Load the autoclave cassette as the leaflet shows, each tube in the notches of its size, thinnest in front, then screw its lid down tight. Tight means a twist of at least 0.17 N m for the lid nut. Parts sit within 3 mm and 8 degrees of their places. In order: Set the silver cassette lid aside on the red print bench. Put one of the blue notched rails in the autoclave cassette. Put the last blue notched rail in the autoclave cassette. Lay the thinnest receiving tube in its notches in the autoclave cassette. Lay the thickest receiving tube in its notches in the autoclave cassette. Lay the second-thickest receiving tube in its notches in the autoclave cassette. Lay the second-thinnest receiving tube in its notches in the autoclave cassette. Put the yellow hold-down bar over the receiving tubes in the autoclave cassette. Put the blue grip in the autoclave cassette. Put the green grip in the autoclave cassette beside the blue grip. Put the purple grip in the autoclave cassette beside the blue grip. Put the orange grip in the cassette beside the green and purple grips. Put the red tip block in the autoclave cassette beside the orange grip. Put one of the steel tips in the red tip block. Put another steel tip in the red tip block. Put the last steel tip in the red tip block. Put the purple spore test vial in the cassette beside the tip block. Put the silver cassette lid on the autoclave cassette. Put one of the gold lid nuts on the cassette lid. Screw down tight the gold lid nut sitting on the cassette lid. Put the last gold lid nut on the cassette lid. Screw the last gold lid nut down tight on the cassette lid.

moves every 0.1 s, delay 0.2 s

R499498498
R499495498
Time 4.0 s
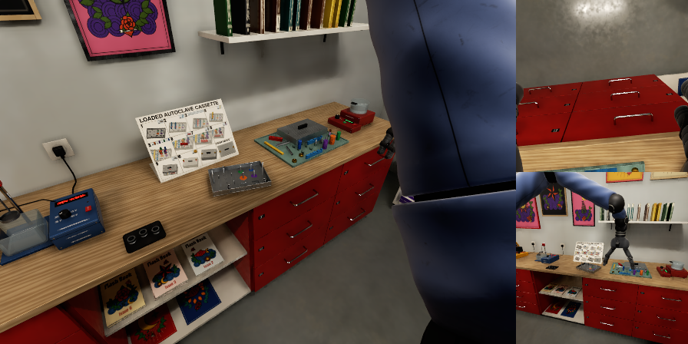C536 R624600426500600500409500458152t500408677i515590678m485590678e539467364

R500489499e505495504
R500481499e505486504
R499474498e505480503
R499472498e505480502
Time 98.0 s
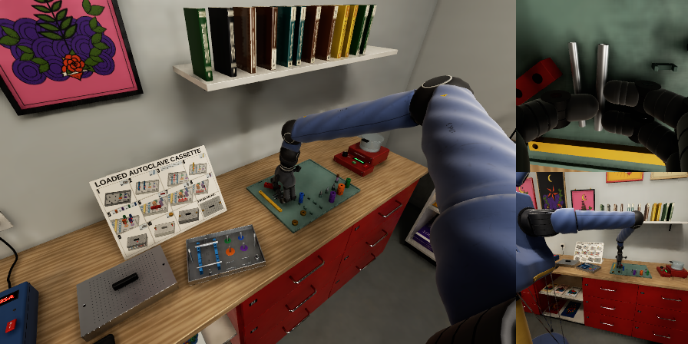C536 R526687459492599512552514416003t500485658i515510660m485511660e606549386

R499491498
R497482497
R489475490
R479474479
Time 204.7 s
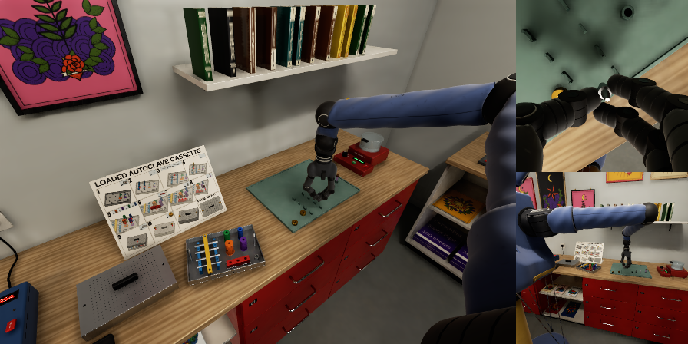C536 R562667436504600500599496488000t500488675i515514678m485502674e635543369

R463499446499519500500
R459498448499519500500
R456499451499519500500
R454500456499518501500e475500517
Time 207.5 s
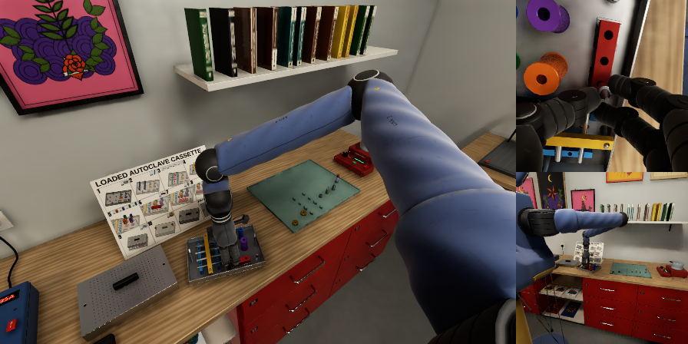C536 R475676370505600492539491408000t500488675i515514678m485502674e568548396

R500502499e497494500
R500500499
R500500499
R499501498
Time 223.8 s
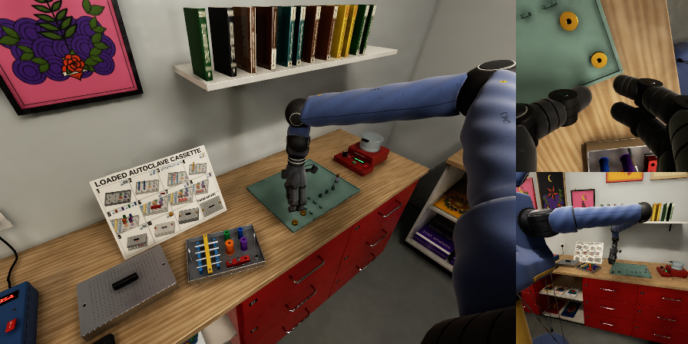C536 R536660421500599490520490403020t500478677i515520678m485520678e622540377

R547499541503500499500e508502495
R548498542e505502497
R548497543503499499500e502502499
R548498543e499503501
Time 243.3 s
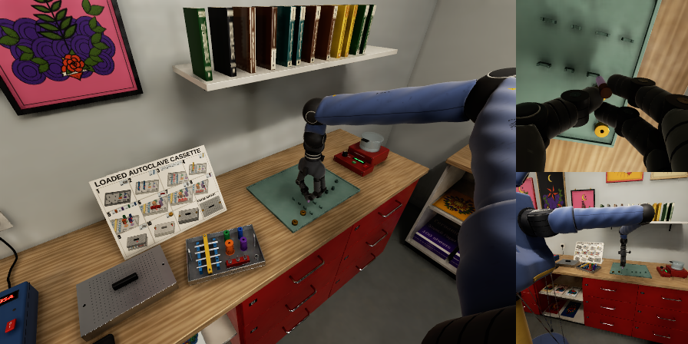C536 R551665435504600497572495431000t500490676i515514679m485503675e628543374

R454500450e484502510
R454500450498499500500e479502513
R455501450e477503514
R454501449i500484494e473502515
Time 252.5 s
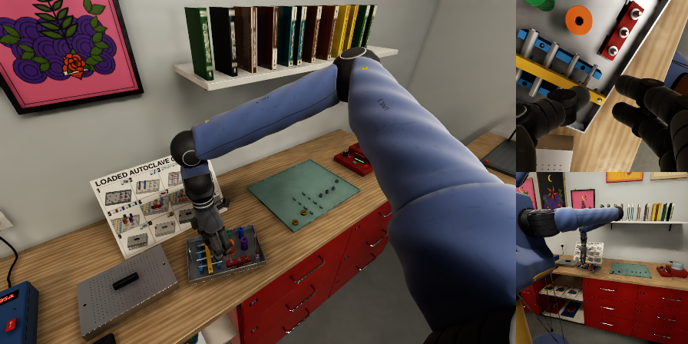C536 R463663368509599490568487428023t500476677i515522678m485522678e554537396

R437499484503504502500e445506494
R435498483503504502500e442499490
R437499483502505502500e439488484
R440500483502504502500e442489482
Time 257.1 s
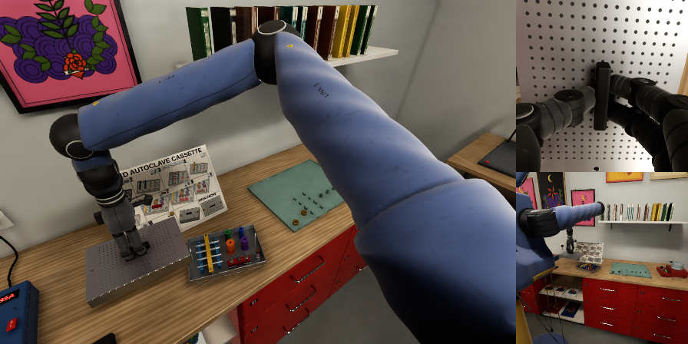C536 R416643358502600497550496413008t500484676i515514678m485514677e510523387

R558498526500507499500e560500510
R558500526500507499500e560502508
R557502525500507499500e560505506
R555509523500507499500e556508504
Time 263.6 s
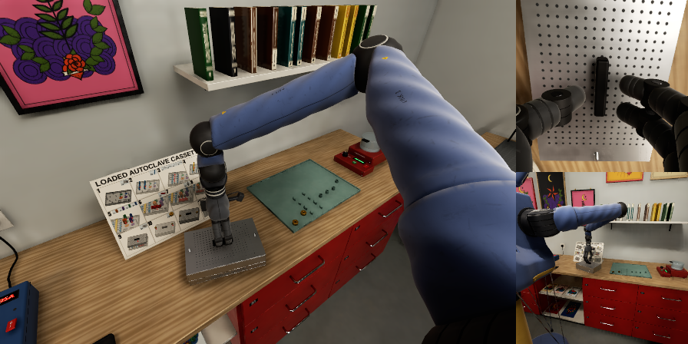C536 R470662383502600496528496404033t500472677i515527678m485527678e566531394

Rt500455504i500550503m500547504
Rt500453497i500551497m500548498
Rt500466494i500533495
Ri500517495m500520495
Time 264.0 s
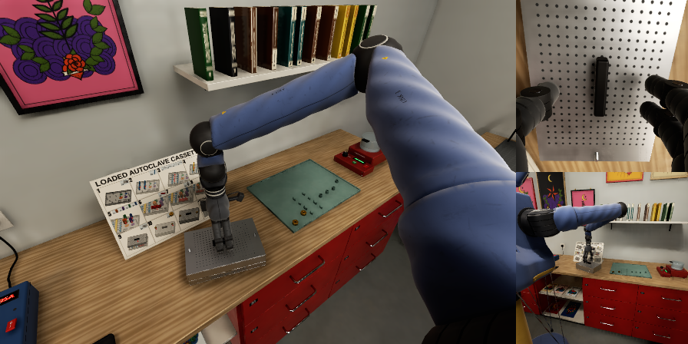C536 R470662383502600496528496404107t500435683i515565684m485563684e566531394

Rt500492498
Rt500496499i500504499
R501498499t500503500i500497500m500497500
R507499503t500512500i500488500m500488500
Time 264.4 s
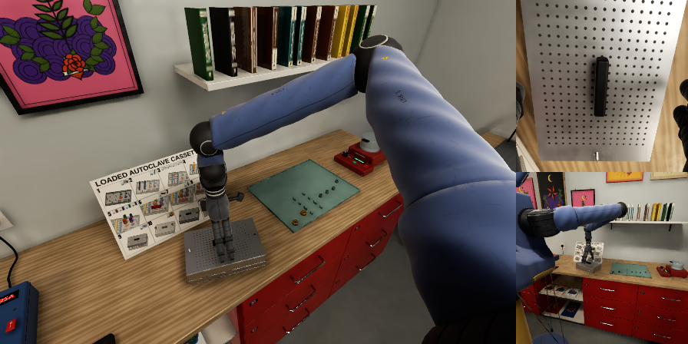C536 R470662383502600496528496404152t500409677i515589678m485590678e566531394

R514499509
R525500516t500510499i500490499m500490499e526500496
R535499522500499500500t500507499i500490499m500490499e536500494
R545498526501498501500t500506500i500489500m500489500e546502491
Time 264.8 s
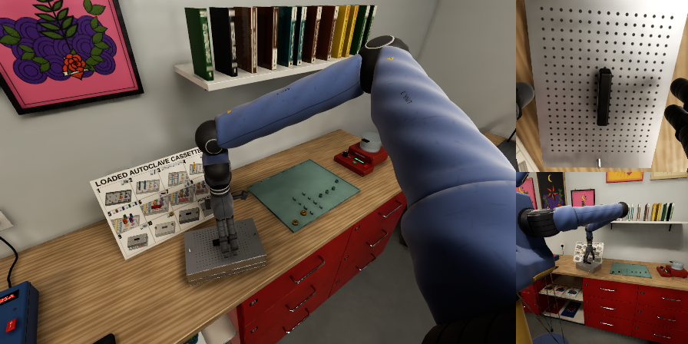C536 R474662386502600496529496404136t500420677i515578678m485578679e570531394

R550498528501497501500t500506500i500488500m500488500e550500488
R553499530501497500500t500507500i500488500m500488500
R552498532501497500500t500508500i500488500m500488500
R553497532501497500500t500508500i500488500m500488500
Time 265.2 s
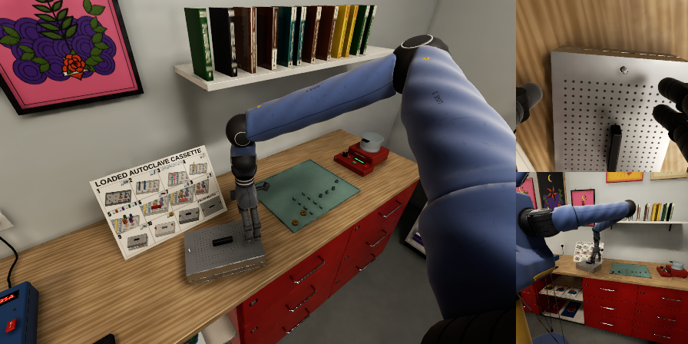C536 R493662398500600496532496405113t500429677i515564678m485564678e587530390

R554497532502496500500t500508500i500488500m500488500e543503483
R553498532502496499500t500509500i500488494m500488495e539500483
R552500532502497499500t500509500i500488489m500488489e535504484
R552503531501497500500t500510499i500487483m500487483e533508484
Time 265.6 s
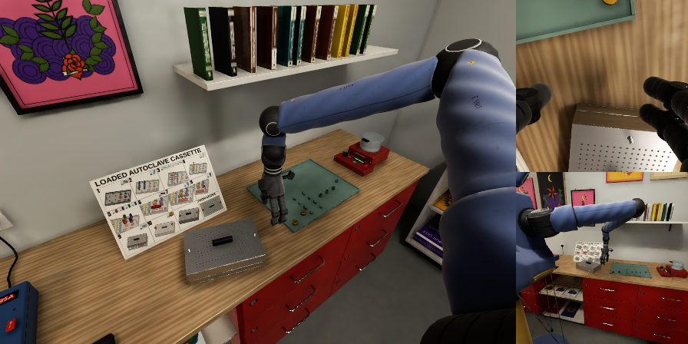C536 R515661412500600498537498407088t500439677i515549678m485549678e607531383

R551504530501497500500t500509499i500489488m500489487e530508485
R546506526t500512492i500490494m500490494e527514487
R538509521502499499500t500512487i500497499m500497499e521522491
R527513515t500512484i500495499m500495499
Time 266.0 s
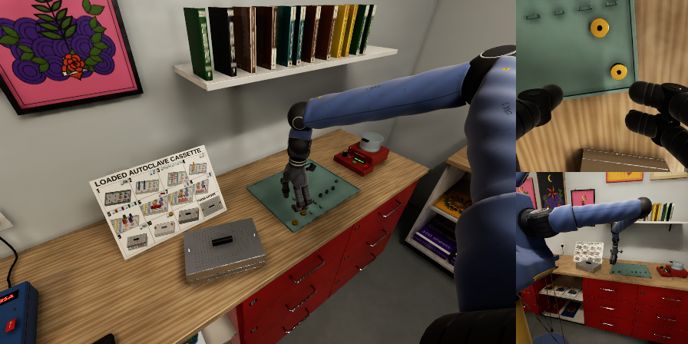C536 R537663425499600498541499409059t500451676i515532661m485532661e621533376

R518514511t500511489
R509513505t500508495
R503510501t500506499i500499500m500499500
R500505499t500495504i500498500m500498500
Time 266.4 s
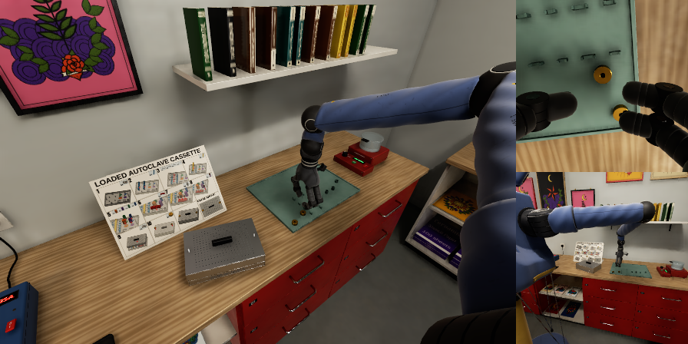C536 R548669432500600499542499409037t500467659i515527660m485527660e628540373

R500500499t500502500i500494498m500493498
Rt500503499i500501500m500500501
Ri500502501m500502501
hold
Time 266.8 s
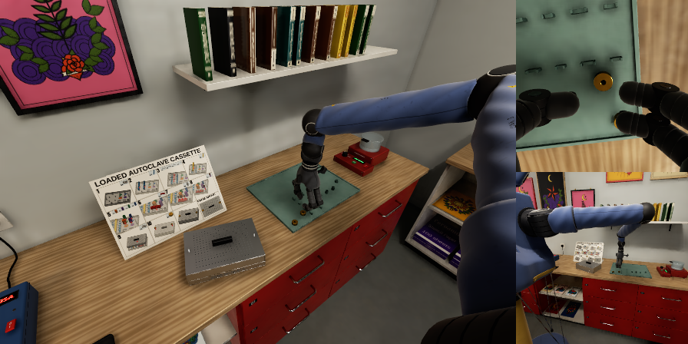C536 R548672432500600500541500409032t500469660i515523659m485523659e628541373

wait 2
R500497499
hold
R499498499
hold
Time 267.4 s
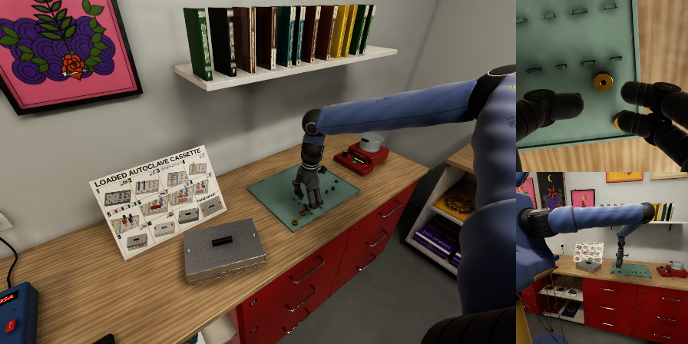C536 R548671432500600500541500409032t500472659i515526660m485526660e628541373

hold
R500506498
R500515498
R500524498e498521504
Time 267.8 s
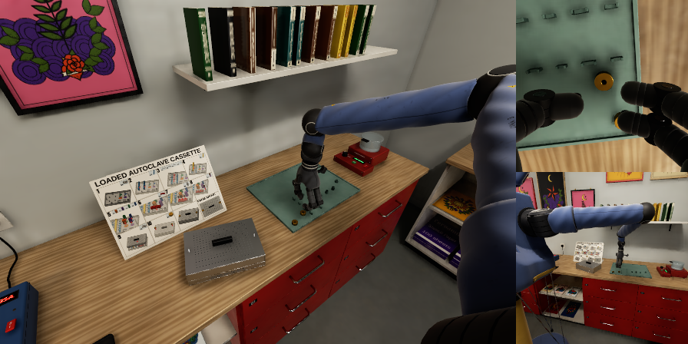C536 R548671432500600500541500409032t500472659i515526660m485526660e628541373

R500527499e498525504
R500524499
R499518499
R499511499
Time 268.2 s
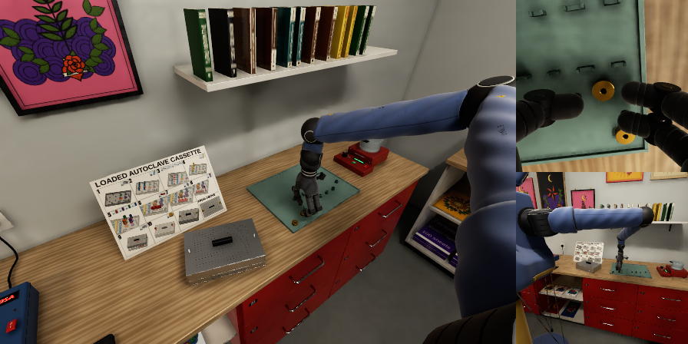C536 R548681432501600499541499409032t500472658i515526660m485526660e627548375

R500507499
R499503499
hold
hold
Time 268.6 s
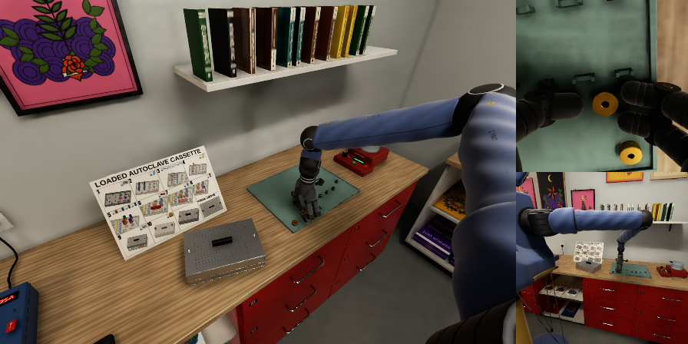C536 R548687433500600500541500409032t500472658i515526660m485526660e626551376

Rt500505500i500495500m500495500
hold
Rt500504500i500495500m500495500
Rt500503500i500495500m500495500
Ri500495500m500495500
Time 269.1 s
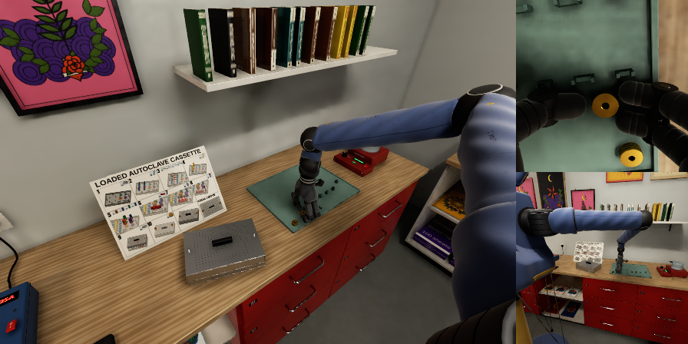C536 R548688433500600500542500409025t500475658i515523660m485523660e626551376

Rt500503500i500495500m500495500
Rt500504500i500495500m500495500
Rt500499500i500499500m500499500
Rt500501499i500498499m500499499
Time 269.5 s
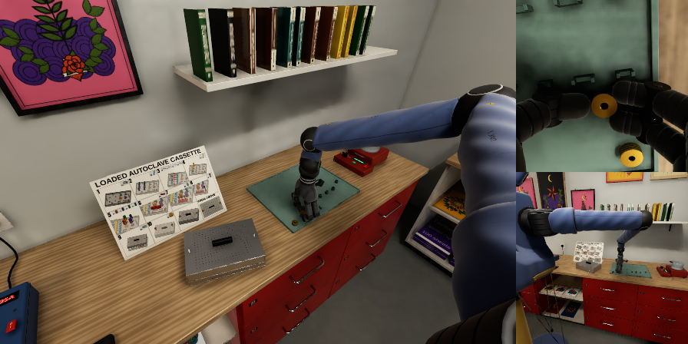C536 R548688433500600500541500409017t500478659i515518660m485518660e626551376

Rt500504497i500497497m500497497
Rt500506497i500496498m500496498
R500494499i500496498m500496498
R499486499t500506498i500495498m500495498
R497475497500499500500t500505498
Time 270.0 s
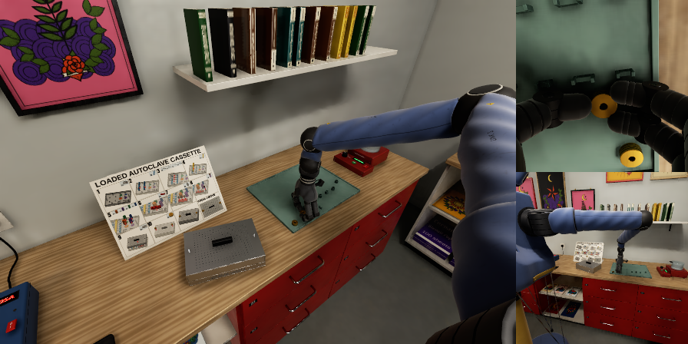C536 R548688433500600500541500409015t500479658i515516660m485516660e626551376

R493463494500497500500m500494498
R487459489500489500500e500482498
R480463483500477500500
R474473479499467500500
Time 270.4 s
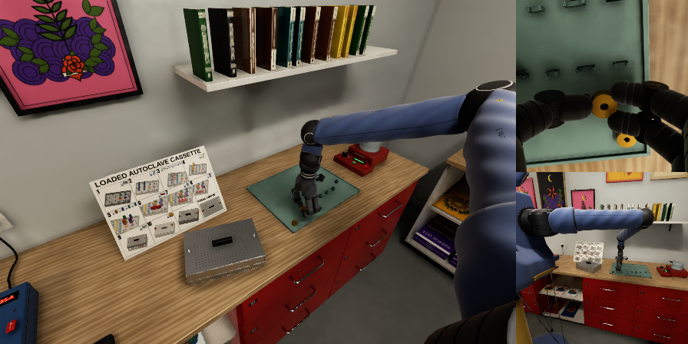C536 R547679432500600500543500410014t500480658i515516660m485516660e628548374

R471482477499462499500
R471490476500461499500e483490509
R471493475500460500500e484490508
R470494474499459500500
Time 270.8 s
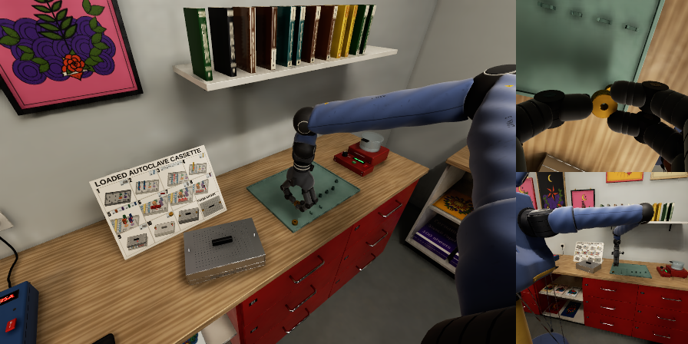C536 R537667424500600500577500436014t500480658i515516660m485516660e625541375

R469496474499459500500
R469498475500460500500
R469499475500460500500e479493510
R469499474499460500500e475492511
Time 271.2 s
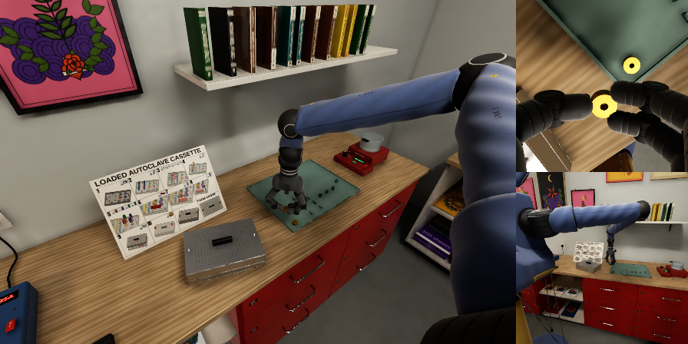C536 R525665414500600500599500489014t500480658i515516660m485516660e618537379

R469497475499460500500e477492510
R469497475499460501500e477493509
R468497474500461501500
R470498474500468500500
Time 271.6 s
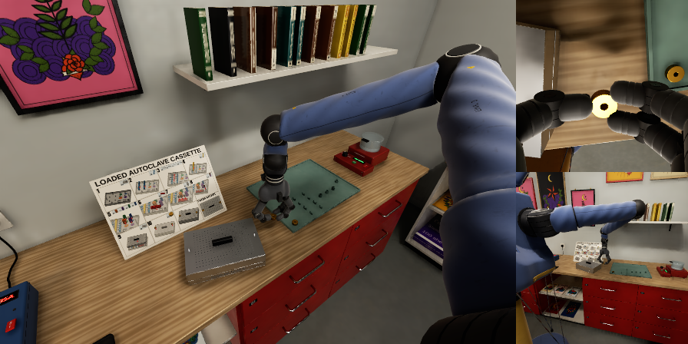C536 R513665404501600500589499546014t500480658i515516660m485516660e607533383

R473501476500478500500
R480504482500489500500
R488506489
R494505494499499501500
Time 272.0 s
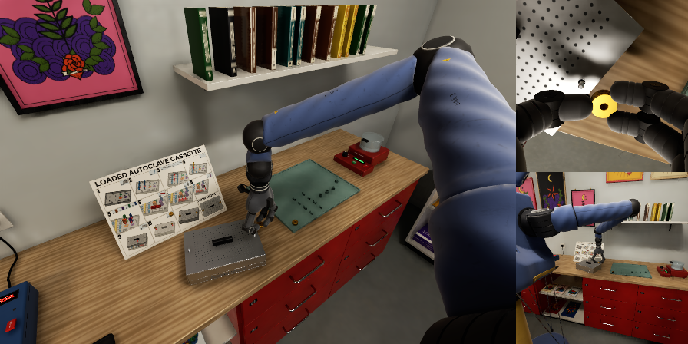C536 R501665394501600500559499581014t500480658i515516660m485516660e596530388

hold
hold
R499499499t500504499i500494497m500494496
hold
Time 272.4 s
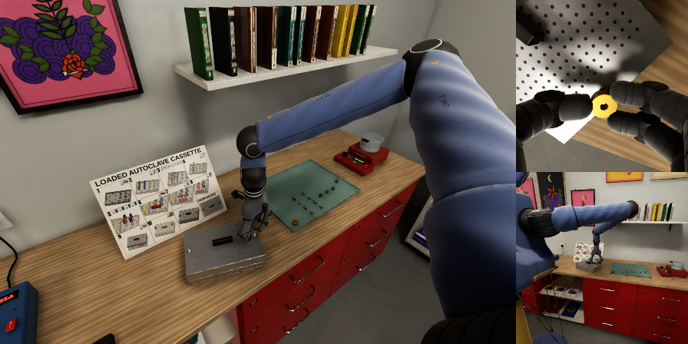C536 R497668391500600500555500584014t500480658i515516660m485516660e593532389

hold
hold
hold
R501498499
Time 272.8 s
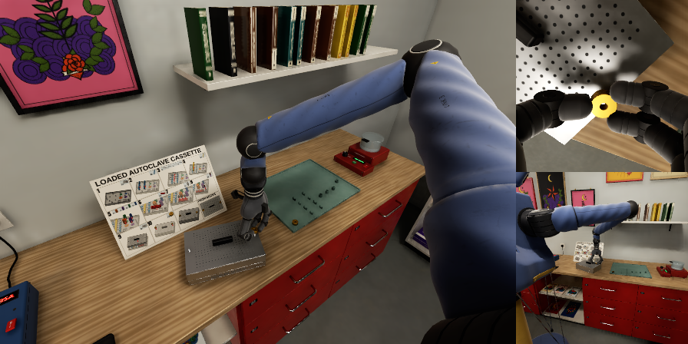C536 R497668391500600500555500583014t500480658i515516660m485516660e593532389

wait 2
R499499498
hold
R498500498
R498501498
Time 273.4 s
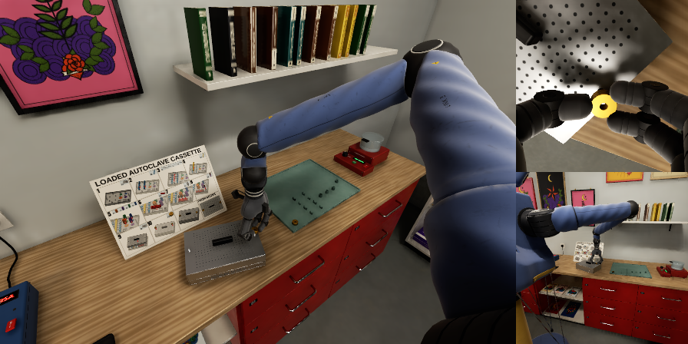C536 R498668391500600500555500583014t500480658i515516660m485516660e593532389

R499502498
R499502498
R499502498
R499502499
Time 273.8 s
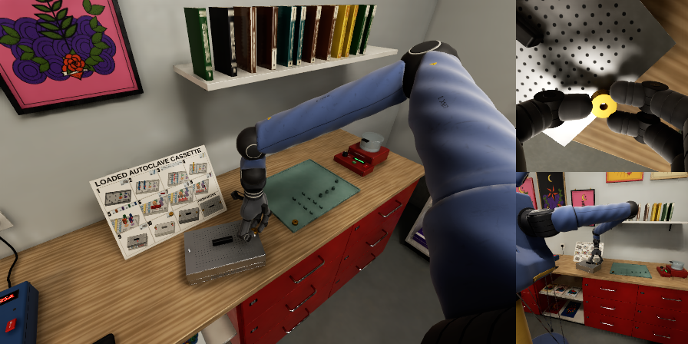C536 R497669391500600500555500583014t500480658i515516660m485516660e593533389

R500502499
R500503499
R500504498
R499497499
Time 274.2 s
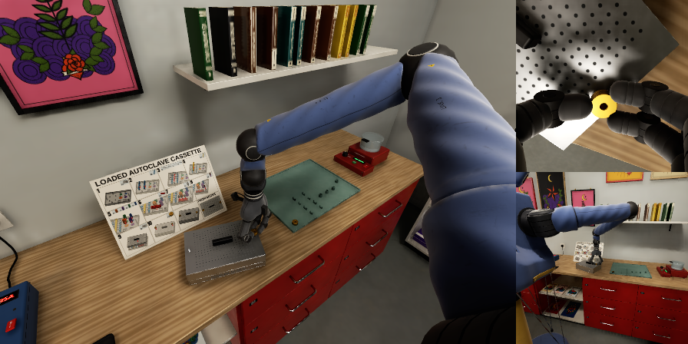C536 R497670391500600500555500583014t500480658i515516660m485516660e592534389

R499494499
hold
hold
hold
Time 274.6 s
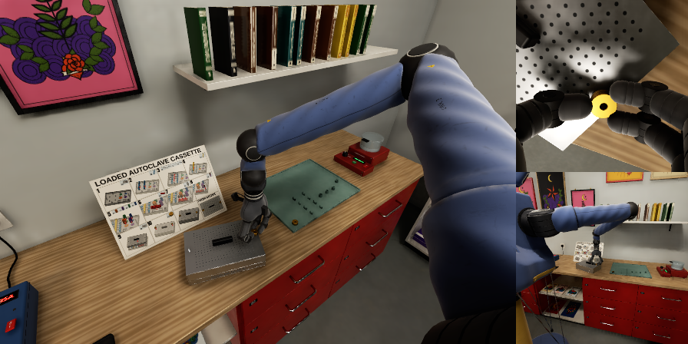C536 R497670391500600500555500583014t500480658i515516660m485516660e592534389

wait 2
R499499499
R500500499
R500501499
R500502499
R499502498
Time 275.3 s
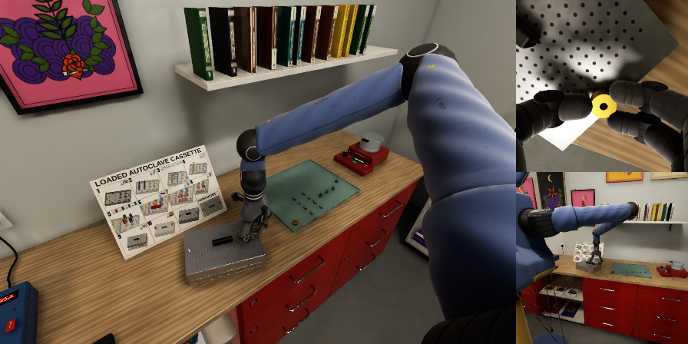C536 R497670391500600500555500583014t500480658i515516660m485516660e592534389

R499502498
R499502499
R499502499
hold
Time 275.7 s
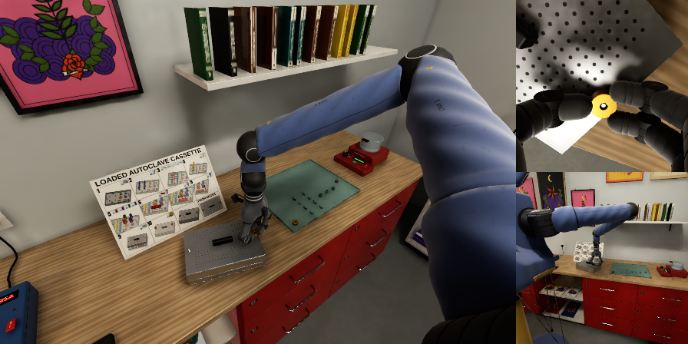C536 R497672391500600500555500583014t500480658i515516660m485516660e592535390

R499498499
hold
hold
hold
hold
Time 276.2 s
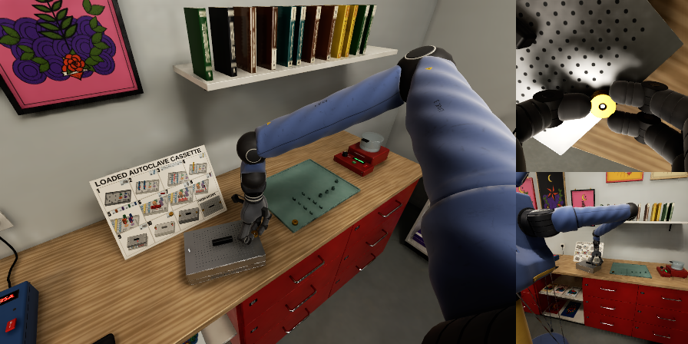C536 R497672391500600500555500583015t500479659i515516660m485516659e592535390

hold
R499498499500520500500
R499498499500540500500
R499498499500549500500e504509500
R499498499500550500500
R499498499501550499500
